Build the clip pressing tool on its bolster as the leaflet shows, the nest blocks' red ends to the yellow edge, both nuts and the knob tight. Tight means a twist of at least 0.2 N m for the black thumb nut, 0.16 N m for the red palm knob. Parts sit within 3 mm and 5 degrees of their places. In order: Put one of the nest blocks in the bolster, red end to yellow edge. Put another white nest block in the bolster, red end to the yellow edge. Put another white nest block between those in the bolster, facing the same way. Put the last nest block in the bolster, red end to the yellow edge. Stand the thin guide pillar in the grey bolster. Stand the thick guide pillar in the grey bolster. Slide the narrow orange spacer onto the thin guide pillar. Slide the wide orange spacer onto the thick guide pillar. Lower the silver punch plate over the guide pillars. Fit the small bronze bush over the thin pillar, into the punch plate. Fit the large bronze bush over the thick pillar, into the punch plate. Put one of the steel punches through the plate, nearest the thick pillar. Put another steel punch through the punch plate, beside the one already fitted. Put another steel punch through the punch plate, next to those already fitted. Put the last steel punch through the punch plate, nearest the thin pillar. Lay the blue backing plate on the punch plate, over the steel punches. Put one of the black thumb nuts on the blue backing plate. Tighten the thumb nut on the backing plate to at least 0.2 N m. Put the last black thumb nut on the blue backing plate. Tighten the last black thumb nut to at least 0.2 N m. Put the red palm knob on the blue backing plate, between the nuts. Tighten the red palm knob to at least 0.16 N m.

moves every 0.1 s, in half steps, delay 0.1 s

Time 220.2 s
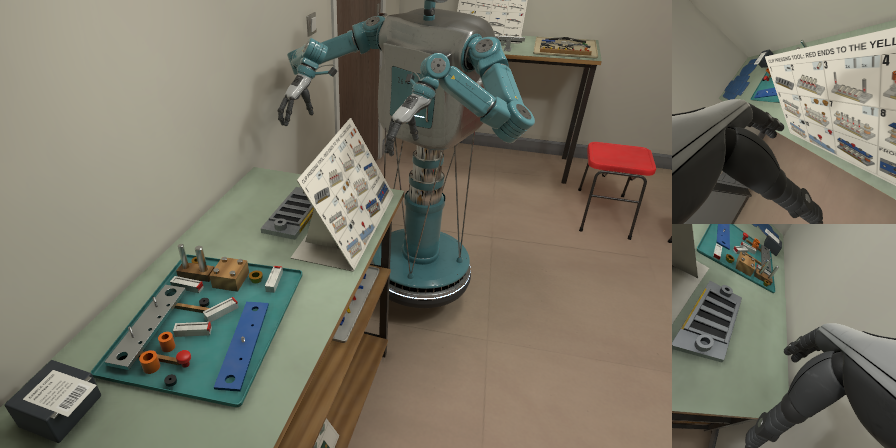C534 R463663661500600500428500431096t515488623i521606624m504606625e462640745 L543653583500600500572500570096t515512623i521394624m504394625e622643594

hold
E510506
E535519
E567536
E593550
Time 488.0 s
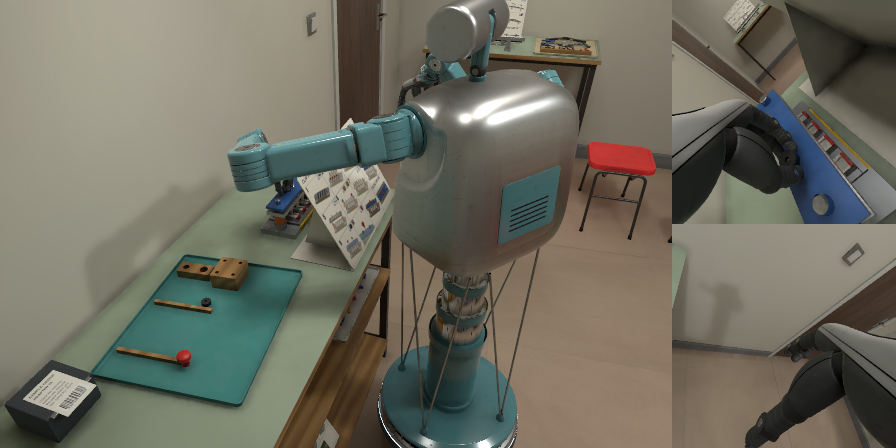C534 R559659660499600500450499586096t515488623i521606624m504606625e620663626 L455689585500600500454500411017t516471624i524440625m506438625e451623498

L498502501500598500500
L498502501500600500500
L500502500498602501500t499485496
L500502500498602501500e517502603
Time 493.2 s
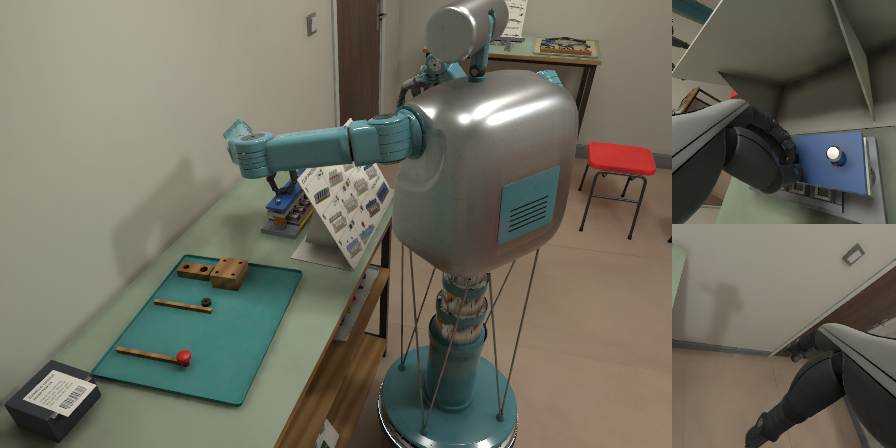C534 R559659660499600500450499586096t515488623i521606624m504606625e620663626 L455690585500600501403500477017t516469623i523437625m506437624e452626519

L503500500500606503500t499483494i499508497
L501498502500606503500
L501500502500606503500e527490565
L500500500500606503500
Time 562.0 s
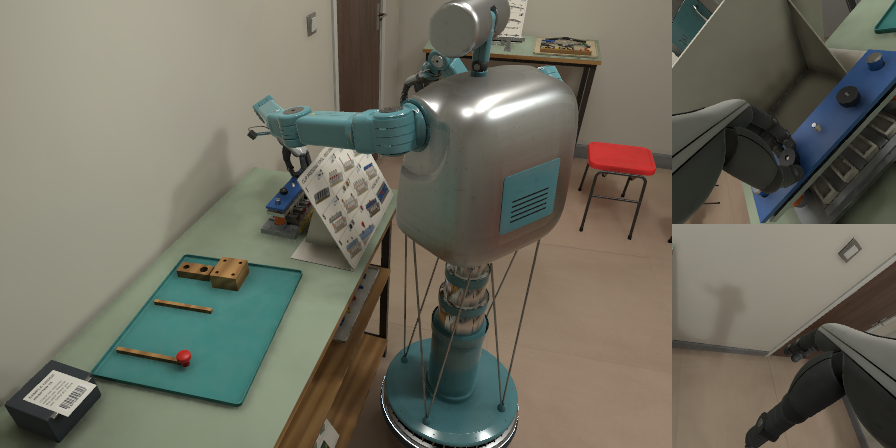C534 R562659669499600500450499586096t515488623i521606624m504606625e623663635 L464690610501600501413501549018t516470624i524436625m506437625e471629563

L500500500
L499500498498496501500t500492498i499503499m500503499
L499500498498492501500t500501500i499500500m500499500
L500500500500466503500t500501500i500499500
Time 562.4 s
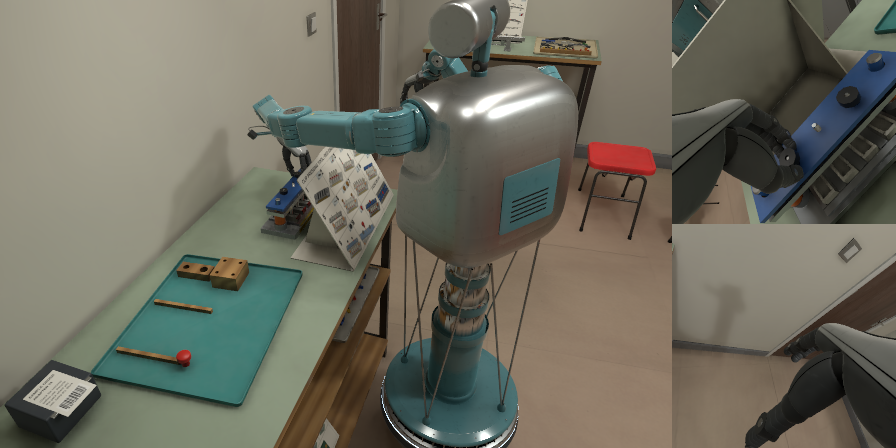C534 R562659669499600500450499586096t515488623i521606624m504606625e623663635 L464690610501600500412501548019t515470624i524436625m506437625e471629564

L500502500500428503500t500501500i500498500m500498500
L499502498500402500500t500502500i500498500m500498500e445510402
L499500498502394499500t500502500i500497500m500497500
L500500497502392499500i500499500
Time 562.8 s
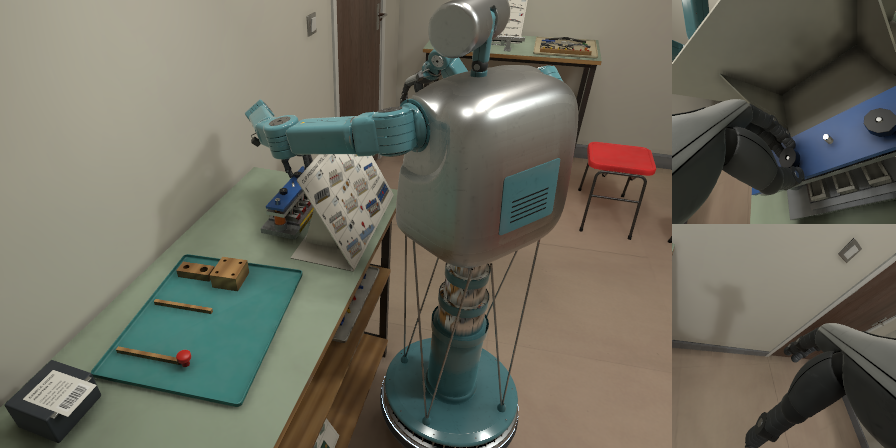C534 R562659669499600500449500586096t515488623i521606624m504606625e623663635 L464690610499600500400499496024t515473624i524434625m506434625e464631551

L500500497502392499500i500499500m500498500e464496385
L499500498502396499500t500501500i500499500
L499500498502400499500t500501500m500499500
L500500500502404499500
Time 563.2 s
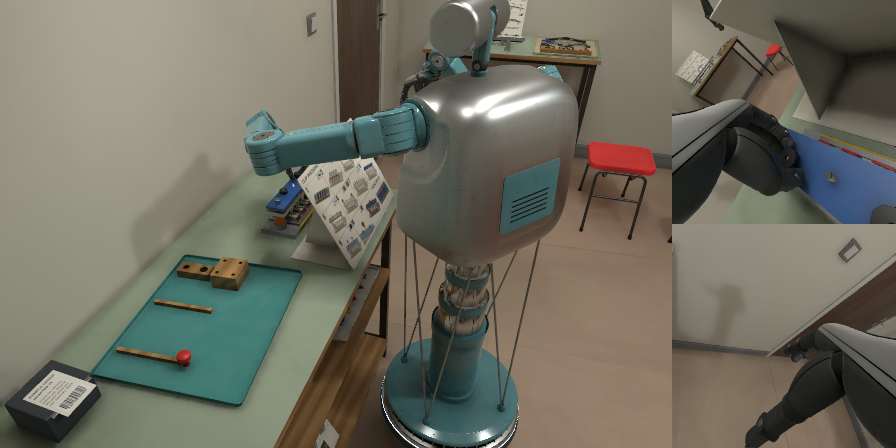C534 R562659669499600500450500586096t515488623i521606624m504606625e623663634 L464690610499600499438499421027t515474624i524432625m506432625e455629524

L500500500502414499500
L501500502502422499500
L501500502502444499500
L501498502502474499500
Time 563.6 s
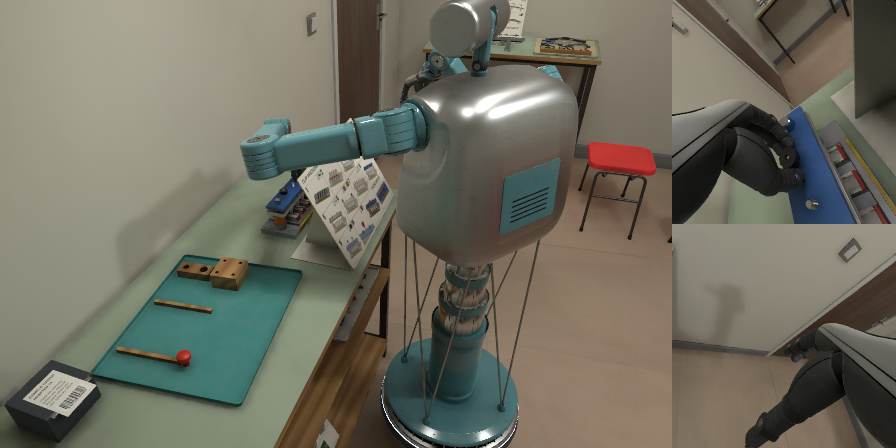C534 R562659669499600500450500586096t515488623i521606624m504606625e623663634 L464690610499600499485499401028t515475624i524432625m506432625e455627517

hold
hold
Li500499500
L499500498500504500500t500495500i500504500m500504500
L499500498500508500500i500504500
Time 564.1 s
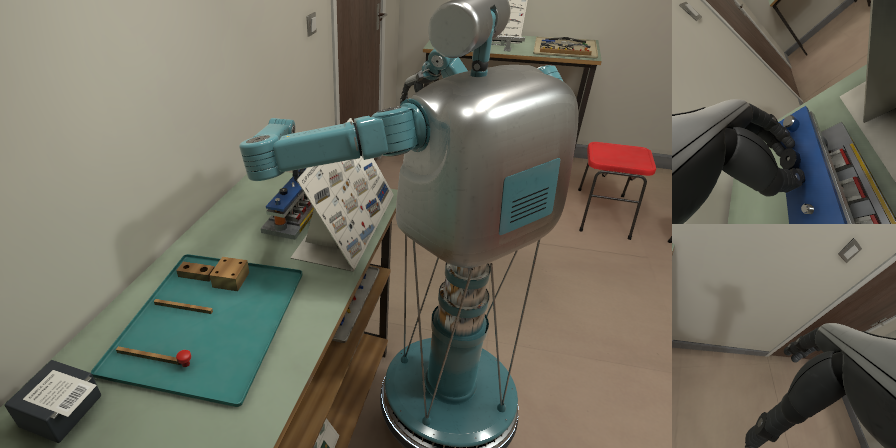C534 R562659669499600500450499586096t515488623i521606624m504606625e623663634 L464690610500600500491500400028t515475624i524432625m506432625e455627516

L499500498500510500500m500504500
L500500500500516500500i499500500m500501500
L500500500500540500500t501486496i499506499m500506498
L500500500500564500500t502474490i498512496m500511495
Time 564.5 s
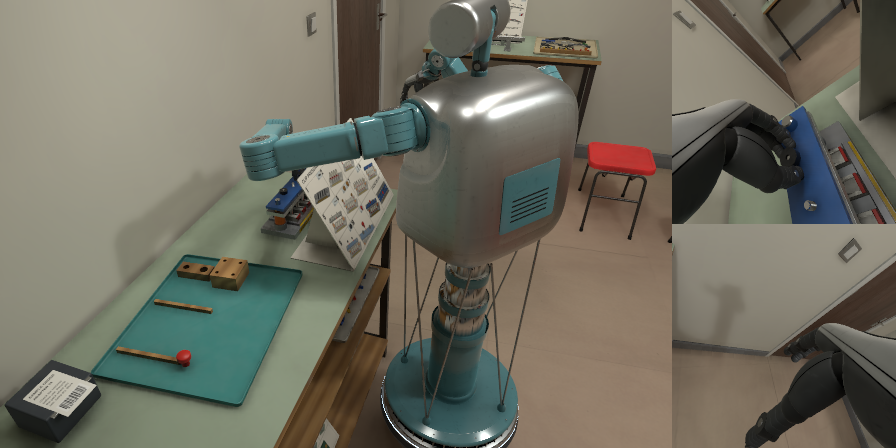C534 R562659669499600500450499586096t515488623i521606624m504606625e623663634 L464690610500600500483500401021t515471624i524434625m506435625e455627516

L500500500500578500500t502474489i498514495m499512494
L500500500500592500500t502476491i498515495m499512495
L501500502500602500500t501478492i498514496m500511496
L503500500500604500500t501479492i498513496
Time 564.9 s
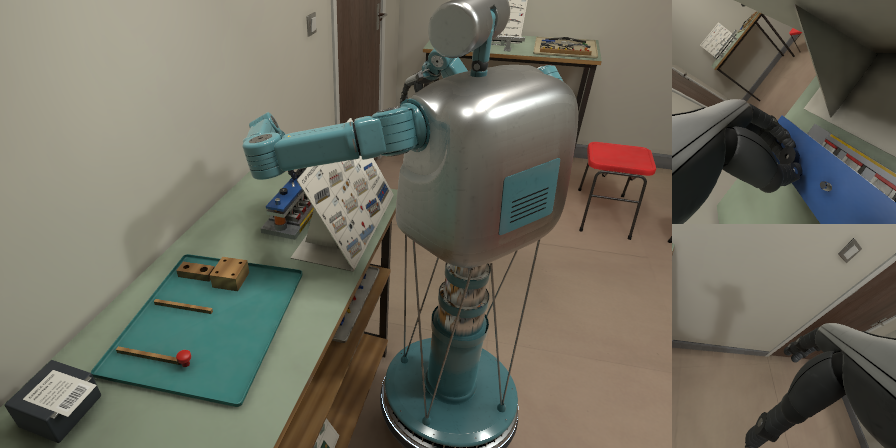C534 R562659669499600500450499586096t515488623i521606624m504606625e623663634 L463690610500600500427500431016t516467624i524435625m505437624e457631530

L502500499500604500500t501480493i498511497m500509497e529500605
L502500499500604503500t500483494i499510497m500508497
L502500499500604503500t500485495i499509497m500507497
L500502497498606501500t500487496i499508498m500506498
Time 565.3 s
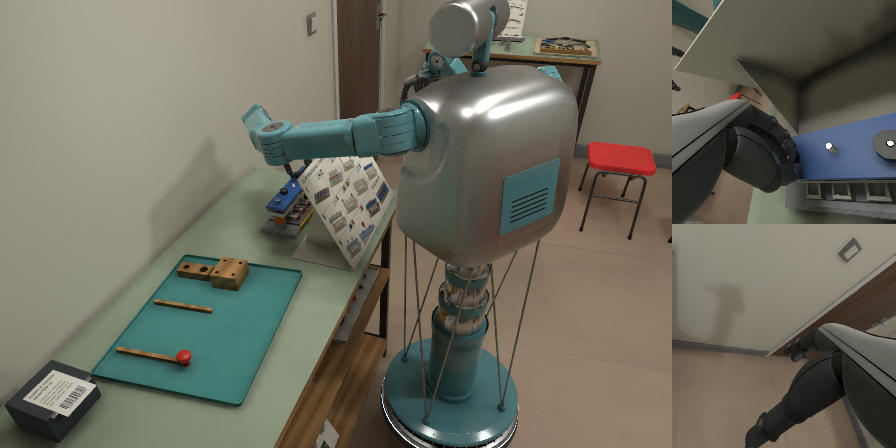C534 R562660669499600500450499586096t515488623i521606624m504606625e623663635 L464690610500600501400500501017t516468624i524436625m506437625e464631552

L500500497498590501500t500487496
L499500498498550504500i499506498
Lt501487496m500505498
L498500497
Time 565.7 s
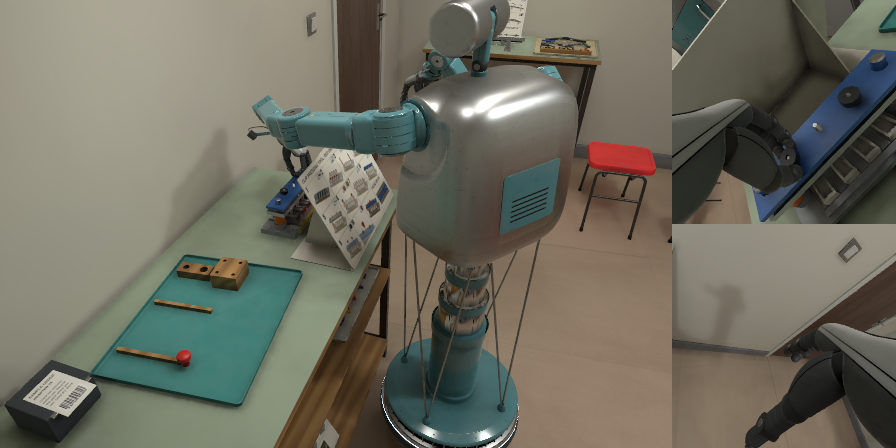C534 R562660669499600500450500586096t515488623i521606624m504606625e623663635 L464690610501600501413501550018t515469624i524436625m506437625e471630563

hold
Lt501485496i499507499m500506498
L498500497498498501500t500491498i499504499m500503499
L499500498498494501500t500498500i500501500m500501500
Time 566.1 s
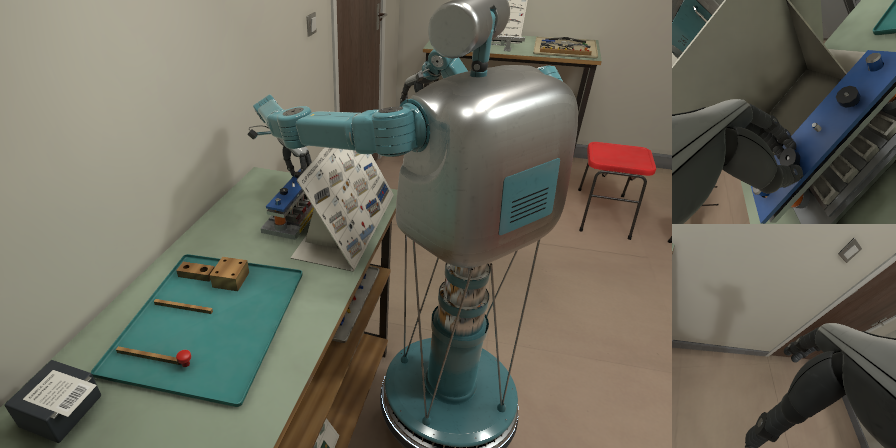C534 R562660669499600500450500586096t515488623i521606624m504606625e623663635 L464689610501600500413500550018t515470624i524436625m506437625e471630563

L499502498500476503500t500501500i500499500m500499500
L499502498500438503500t500501500i500498500m500498500e462502444
L499502498501408502500t500501500i500497500m500497500
L499502498500394500500t501501500i500497500m500497500
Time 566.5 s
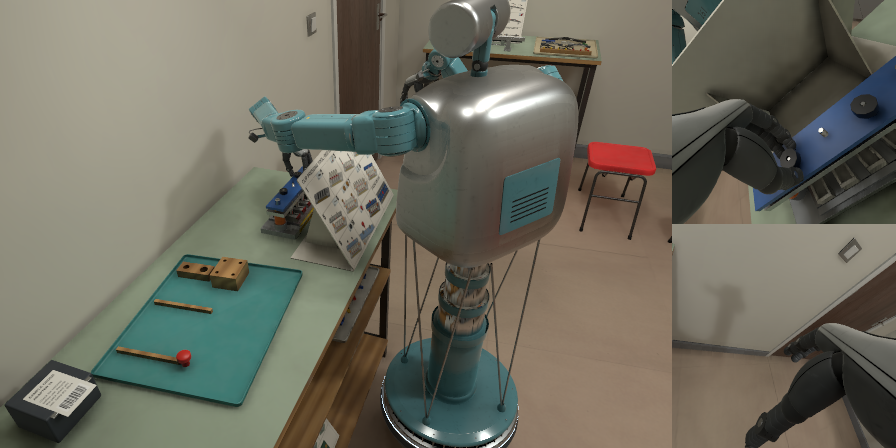C534 R562659669499600500449500586096t515488623i521606624m504606625e623663635 L464690610499600500402499521022t514473625i524435625m506436625e468630558

L499500498502392499500i500499500e450506386
L497498500502392499500
L499500498502394499500
L499500498502396499500t500501500m500498500
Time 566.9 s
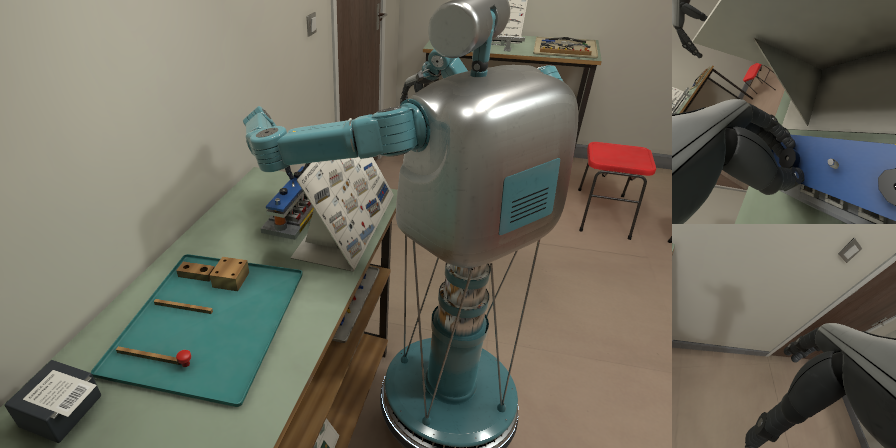C534 R562660669499600500449500586096t515488623i521606624m504606625e623663634 L464690610499600499416499446025t515473625i524433625m506433625e458631535

L500500500503402500500t500502500i500499500
L500498500503412500500i500498500e492476444
L500498500502420499500
L501498502502434499500
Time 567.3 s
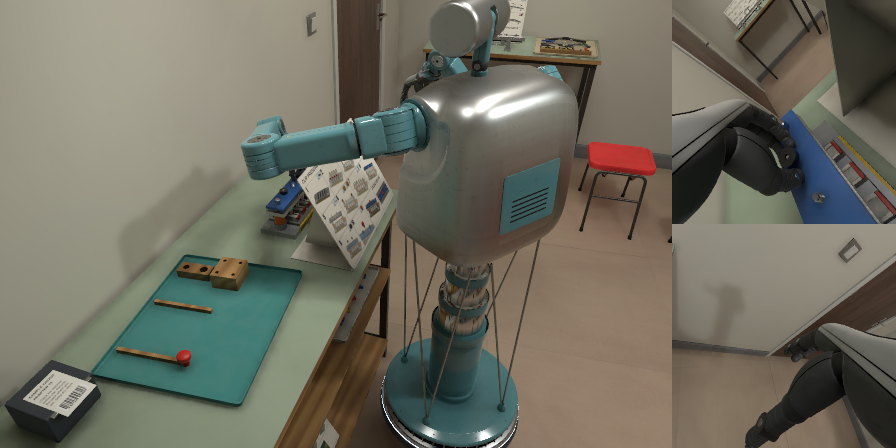C534 R562659669499600500450499586096t515488623i521606624m504606625e623663634 L464690610499600499469499405028t515475624i524432625m506431625e455628519

L503500500502464499500
hold
hold
L500500500500504500500t500497500i500501500m500501500
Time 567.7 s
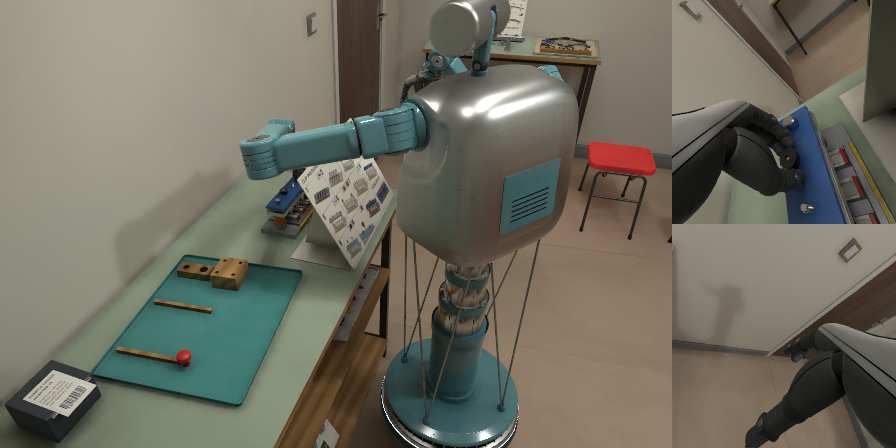C534 R562660669499600500450500586096t515488623i521606624m504606625e623663634 L464690610500600500492500400029t515475624i524431625m506431625e455627516

L500498500500508500500t500494500i500504500m500505500
L500498500500512500500
L500500500500518500500i500504500m500504500
L500502500500540500500t501495498i499501499m500501499
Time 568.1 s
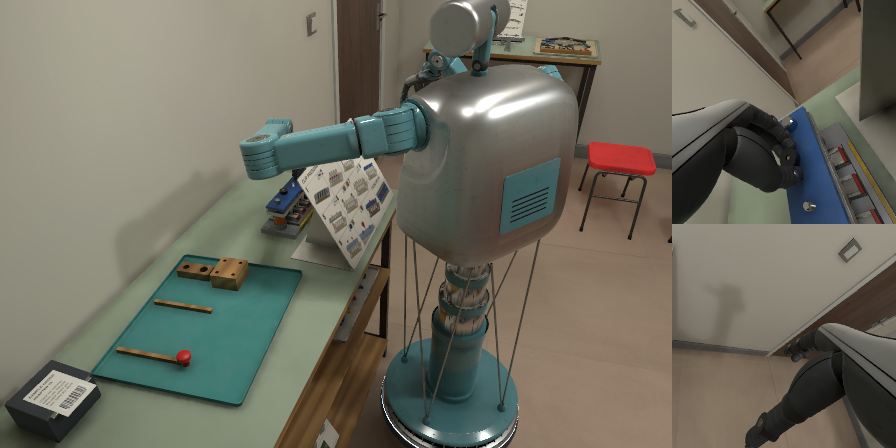C534 R562659669499600500450499586096t515488623i521606624m504606625e623663634 L464689610500600500483500402021t515471625i524435625m506436625e455627516

L500502500500562500500t502485495i499506498m500505497
L500500500500578500500t502479492i498509497m500508496
L501500502500592500500t501477492i498511497m500510496
L504500502500600500500t501475490i498513496m500512495
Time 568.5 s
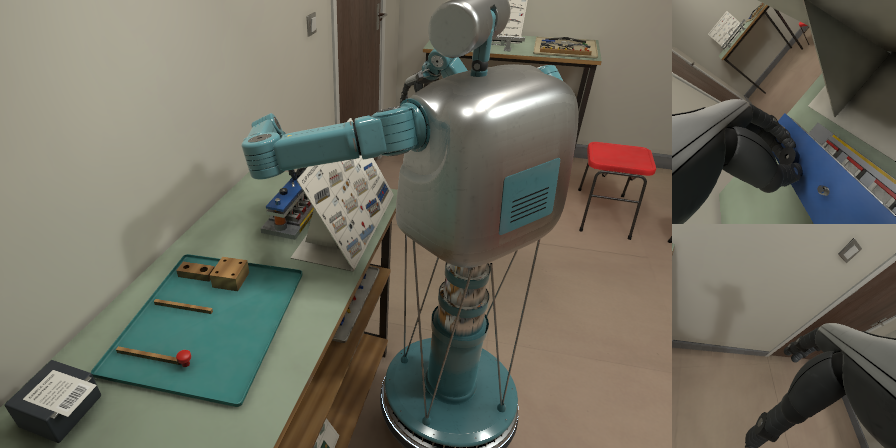C534 R562659669499600500450499586096t515488623i521606624m504606625e623663634 L464690610500600499434499425017t516468623i524435625m506436624e456630525

L504500502500604500500i498513496
L503500500500606500500m500511496
L502500499500606500500t501477491i498511497m500510496
L502500499500604503500t501479492i499510497
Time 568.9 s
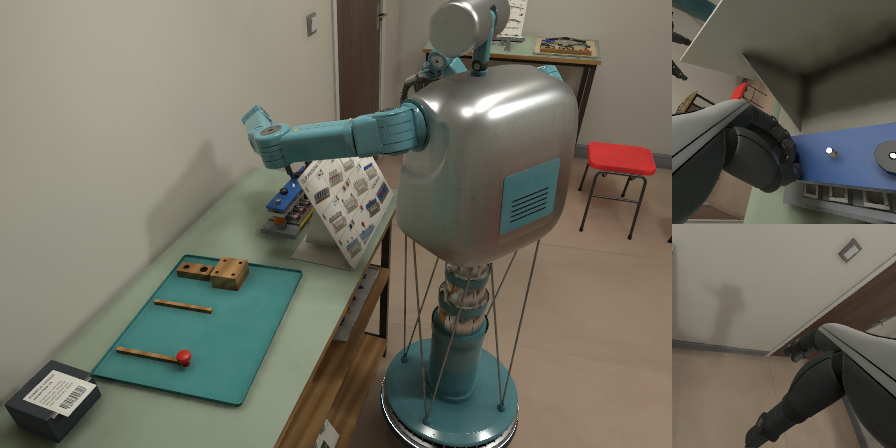C534 R562659669499600500450499586096t515488623i521606624m504606625e623663634 L464690610501600501402501482017t516468624i524436625m506437624e460632541

L502502499500604503500t501481493i499509497m500509496
L502500499498588501500t501483494i499508498m500508497
L500500497497550502500i498507498m500507497
Lt500484495
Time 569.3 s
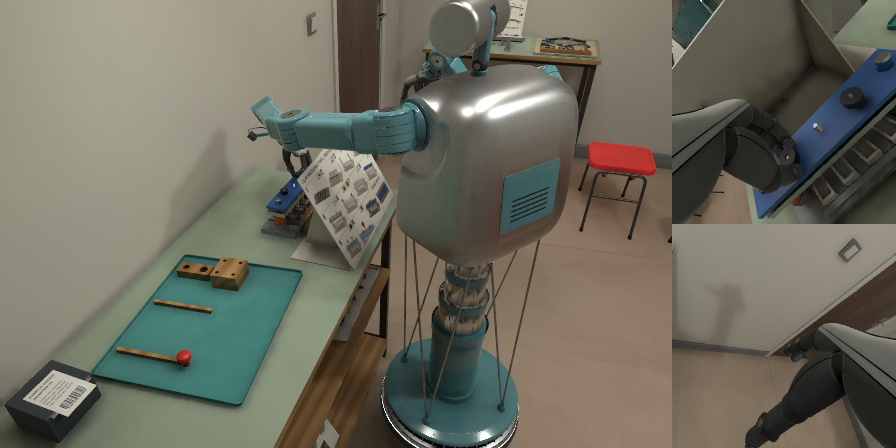C534 R562660670499600500450500586096t515488623i521606624m504606625e623663634 L464690610502600501412501547017t515468624i524436625m506437624e470630561

Lt500485495i499507498
hold
L499500498500498503500t500490498i499504499m500504499
L499500498500494503500t500498500i499500500m500501500e492494496
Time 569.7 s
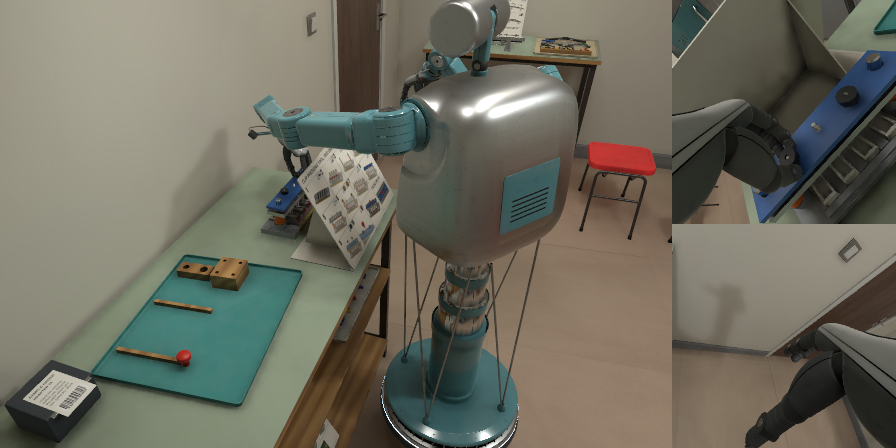C534 R562660669499600500450500586096t515488623i521606624m504606625e623663634 L464690610501600500413500550017t515469624i524436625m506436624e471630563

L497502500498476501500t500501500i499499500m500499500e487494482
L497502500498440501500i500498500m500498500
L500502500500408500500t501501499i500497500m500497500
L499500498500394500500t501501499i500497500m500497500
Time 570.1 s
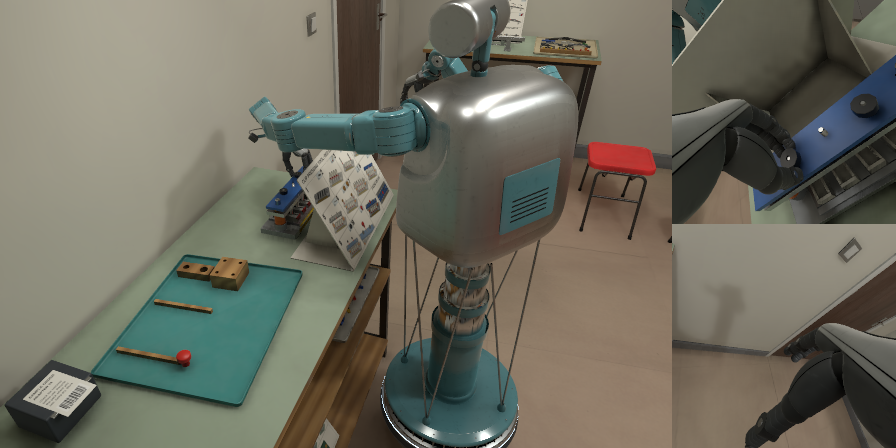C534 R562660670499600500449500586096t515488623i521606624m504606625e623663635 L464690610500600500401500512023t513472624i523434625m506434625e465631553

L498500497500392500500i500499500
L499498498500392500500t501500500e462498385
L499498498502392499500
L499498498503394500500
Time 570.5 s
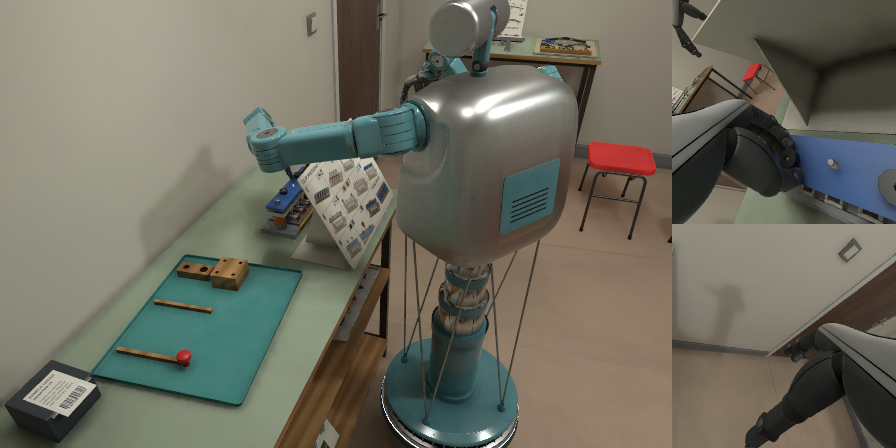C534 R562659669499600500449499586096t515488623i521606624m504606625e623663635 L464690610499600499416499446025t515473624i523433625m507433625e458632535

L499500498503400500500t500502500
L500498500503410500500i500499500m500499500e492478444
L501500502502418499500
L501498502504438499500t500501501
